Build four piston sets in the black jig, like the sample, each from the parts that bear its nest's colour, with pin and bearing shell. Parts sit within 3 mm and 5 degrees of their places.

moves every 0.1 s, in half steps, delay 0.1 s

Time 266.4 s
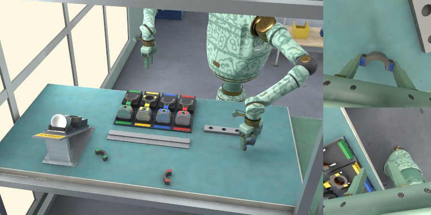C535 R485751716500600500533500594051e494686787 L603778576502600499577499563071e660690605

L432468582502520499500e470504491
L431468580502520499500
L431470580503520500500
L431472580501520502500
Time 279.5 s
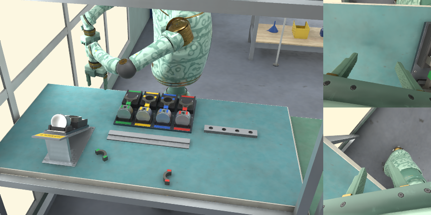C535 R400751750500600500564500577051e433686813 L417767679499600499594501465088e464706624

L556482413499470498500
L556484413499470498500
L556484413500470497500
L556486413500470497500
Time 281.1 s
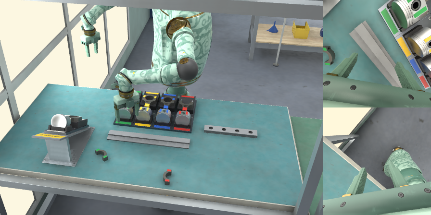C535 R400751750500600500564500577051e433686813 L465763600500600499583500556088e530684584

L555514414500470500500
L555514414500470500500
L553514412500470500500
L553516412497470500500
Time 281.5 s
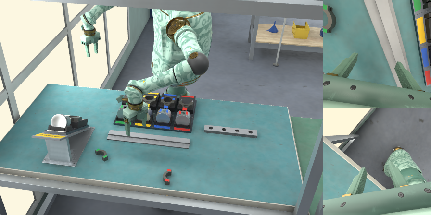C535 R400751750500600500564500577051e433686813 L476766584500600500570500571088e541678585

L552514414497470500500
L553516412500470500500
L553516412500470500500
L553516415499470498500
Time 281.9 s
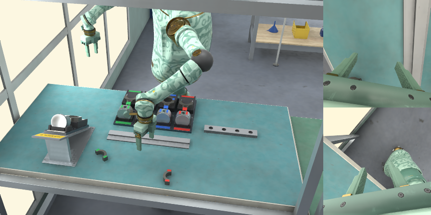C535 R400751750500600500564500577051e433686813 L489769562501600500549500587088e545675586

L553516415499470498500
L552516414498472501500
L551516416498472501500
L543514428499476498500
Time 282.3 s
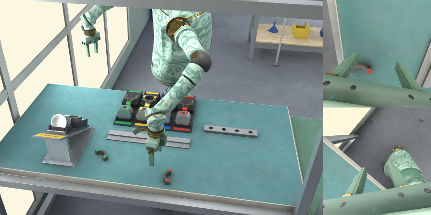C535 R400751750500600500564500577051e433686813 L501773543501600500529500596088e543677586

L534512443499480498500
L523508461497486500500
L516504478498492501500
L508500491
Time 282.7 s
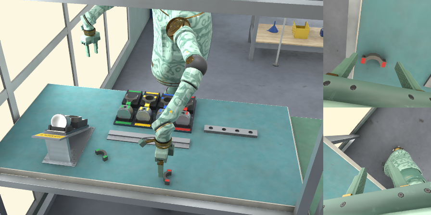C535 R400751750500600500564500577051e433686813 L507775533501600499516500599088e539681585

hold
L500500500
hold
hold
L503502500
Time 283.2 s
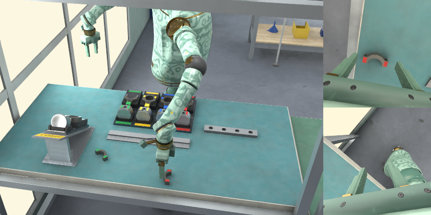C535 R400751750500600500564500577051e433686813 L508776532501600499515500599088e539682585

L507508499
L513516497
L518524496
L519530498
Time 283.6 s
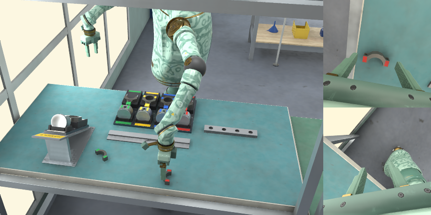C535 R400751750500600500564500577051e433686813 L509777531501600499515501599088e538682585

L519532498499498498500
L513530497
L506526498
L502518499
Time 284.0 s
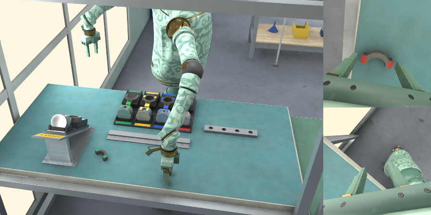C535 R400751750500600500564500577051e433686813 L513785531501600499514501599088e535686585

L501510502
L501504502
hold
hold
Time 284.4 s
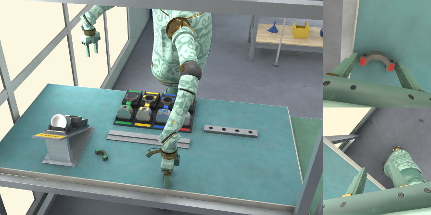C535 R400751750500600500564500577051e433686813 L513787531501600499515501599088e534688585

hold
hold
hold
L497498500
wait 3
L501500502500500500467
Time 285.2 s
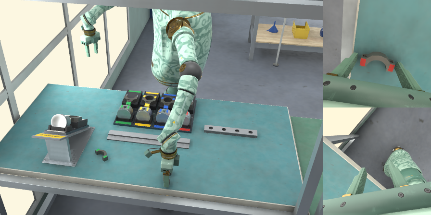C535 R400751750500600500564500577051e433686813 L513787531501600499515501599088e534688585

hold
hold
L500498500
hold
hold
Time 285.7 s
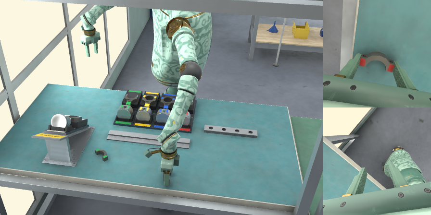C535 R400751750500600500564500577051e433686813 L513787531501600499515501599071e534688585

L500490500
L500480500
L501468502501500502500
L501460502
L500466500501500502500
